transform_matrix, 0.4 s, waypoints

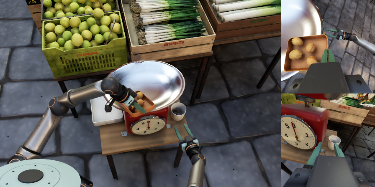R 662 -206 724, 61 71 -34, 77 -63 8, 41. L 524 -59 965, 31 -46 -83, -36 -87 34, 2. Camera 42 -389 1983, 45 32 -83, 56 -83 -1
right matrix: 0.157 0.775 0.613 0.662 0.317 -0.627 0.712 -0.206 0.935 0.082 -0.344 0.724; gripper: 0.041
left matrix: 0.883 -0.355 0.307 0.524 -0.191 -0.869 -0.457 -0.059 0.429 0.345 -0.835 0.965; gripper: 0.002

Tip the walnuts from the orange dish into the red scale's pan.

right matrix: 0.157 0.774 0.613 0.662 0.318 -0.627 0.711 -0.206 0.935 0.083 -0.344 0.724
left matrix: 0.934 -0.229 0.275 0.571 -0.024 -0.806 -0.591 -0.081 0.357 0.546 -0.758 0.987; gripper: 0.000
